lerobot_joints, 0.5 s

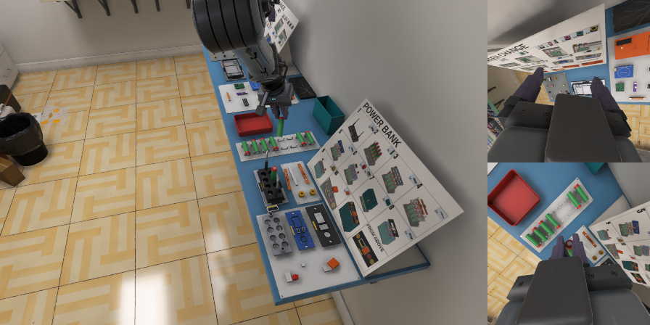R joints -27 66 -47 121 2 -38 14, 190 -267 1020, 32 18 -93, 84 -51 19, 17. L joints -24 29 -11 125 5 -90 -8, 324 329 1114, 20 29 -93, -41 -84 -35, 94. Torso joints 756. Base. Camera -83 -1002 1622, 14 67 -73, 98 -20 0
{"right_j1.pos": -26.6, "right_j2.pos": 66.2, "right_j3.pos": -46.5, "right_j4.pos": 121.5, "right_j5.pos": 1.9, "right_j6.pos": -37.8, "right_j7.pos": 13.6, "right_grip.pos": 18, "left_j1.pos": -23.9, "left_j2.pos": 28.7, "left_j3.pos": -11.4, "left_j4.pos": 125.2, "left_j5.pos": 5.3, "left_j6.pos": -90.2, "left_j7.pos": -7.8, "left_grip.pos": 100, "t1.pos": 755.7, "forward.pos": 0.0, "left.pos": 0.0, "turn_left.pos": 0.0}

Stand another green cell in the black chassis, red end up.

{"right_j1.pos": -43.2, "right_j2.pos": 69.6, "right_j3.pos": -46.0, "right_j4.pos": 96.9, "right_j5.pos": 32.5, "right_j6.pos": 15.9, "right_j7.pos": 34.3, "right_grip.pos": 0, "left_j1.pos": -23.9, "left_j2.pos": 28.9, "left_j3.pos": -11.4, "left_j4.pos": 125.2, "left_j5.pos": 5.3, "left_j6.pos": -90.2, "left_j7.pos": -7.7, "left_grip.pos": 100, "t1.pos": 755.6, "forward.pos": 0.0, "left.pos": 0.0, "turn_left.pos": 0.0}
